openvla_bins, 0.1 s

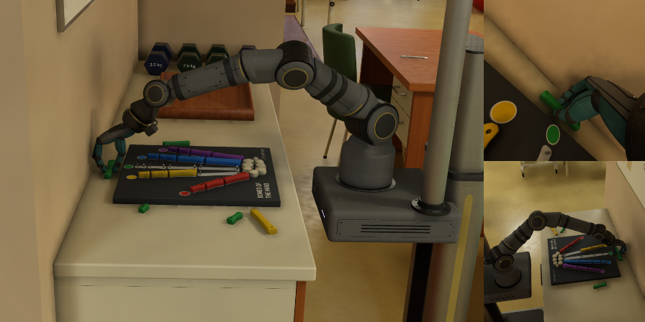R -311 16 1748, -10 93 35, -99 -8 -7, 11, tips 13 28 105, 17 51 105, 4 51 105. Base. Camera 658, 4 -93 -35

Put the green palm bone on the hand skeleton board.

130 123 127 128 128 128 0 128 128 128 128 128 128 128 128 128 128 128 128
